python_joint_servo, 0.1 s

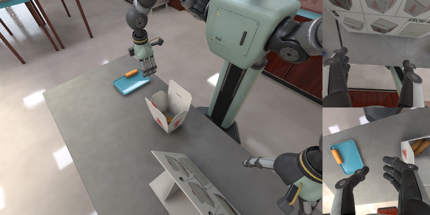R joints 137 30 -124 111 -71 36 83, 480 -177 1043, -4 -2 -100, 16 99 -3, 33, tips 0 -27 145, 23 24 146, 0 25 146, -23 24 147. L joints -24 143 12 94 -61 44 -146, 517 448 1069, 0 0 -100, 0 -100 0, 126, tips 0 76 145, 23 -74 147, 0 -74 147, -23 -74 147. Torso joints 677. Base. Camera 789 358 1531, -36 -50 -79, -78 62 -4
right.servo_j([2.390, 0.532, -2.170, 1.942, -1.233, 0.625, 1.451])
right.gripper.move(0.033)
right.move_thumb(0.000, -0.027, 0.145)
right.move_index(0.023, 0.024, 0.146)
right.move_middle(0.000, 0.025, 0.146)
right.move_ring(-0.023, 0.024, 0.147)
left.servo_j([-0.425, 2.488, 0.204, 1.645, -1.065, 0.776, -2.551])
left.gripper.move(0.126)
left.move_thumb(0.000, 0.076, 0.145)
left.move_index(0.023, -0.074, 0.147)
left.move_middle(0.000, -0.074, 0.147)
left.move_ring(-0.023, -0.074, 0.147)
torso.move(0.677)
base.move(0.000, 0.000, 0.000)

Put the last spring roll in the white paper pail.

right.servo_j([2.399, 0.599, -2.214, 1.987, -1.248, 0.575, 1.376])
right.gripper.move(0.034)
right.move_thumb(0.000, -0.026, 0.145)
right.move_index(0.023, 0.025, 0.146)
right.move_ring(-0.023, 0.025, 0.147)
left.servo_j([-0.426, 2.488, 0.205, 1.645, -1.065, 0.775, -2.551])
